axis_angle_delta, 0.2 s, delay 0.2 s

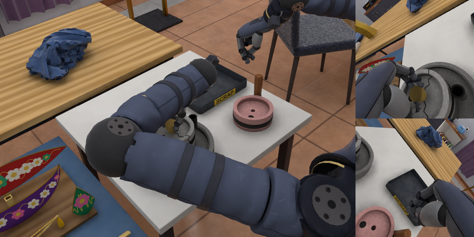R 538 -142 202, 0 -1 -100, 92 39 0, 0, tips 15 56 119, 23 48 124, 5 39 119, -10 43 56, -22 42 51. L 537 161 134, 1 0 -100, -93 -37 -1, 21, tips 8 -28 123, 30 -61 124, 9 -66 125, -10 -43 56, -22 -42 51. Camera -88 582 785, 62 -44 -65, -63 -77 -8

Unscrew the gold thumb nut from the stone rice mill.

right position: 0.0 0.0 0.0; thumb: 0.7 2.9 -2.2; index: -0.5 -1.8 -1.0; middle: -0.1 -1.0 -0.7; ring: 0.0 0.0 0.0; little: 0.0 0.0 0.0
left position: -0.1 -0.1 0.0; rotation: 0.00 0.03 1.00 26.1; gripper: 0.7; thumb: 1.3 -4.4 -2.2; index: -1.0 2.0 -0.9; middle: -0.4 2.6 -1.3; ring: 0.0 0.0 0.0; little: 0.0 0.0 0.0
